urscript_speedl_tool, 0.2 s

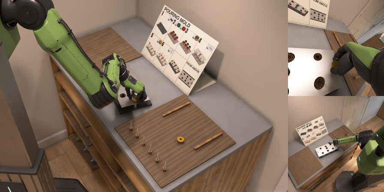R -27 1056 1080, -3 100 0, 97 3 -23, 26, tips 17 24 124, 24 65 124, 6 67 124, -10 41 57. Base. Camera 1120, 1 69 72, 100 -1 0

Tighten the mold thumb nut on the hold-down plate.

speedl(in_tool([0.002, -0.002, -0.001, 0.02, -0.08, -1.75]), a=5)
rq_move(157)
set_thumb([-0.003, -0.023, 0.000])
set_index([0.000, 0.023, 0.002])
set_middle([-0.001, 0.018, 0.002])
set_ring([0.000, -0.006, 0.015])
set_base([0.000, 0.000, 0.00])
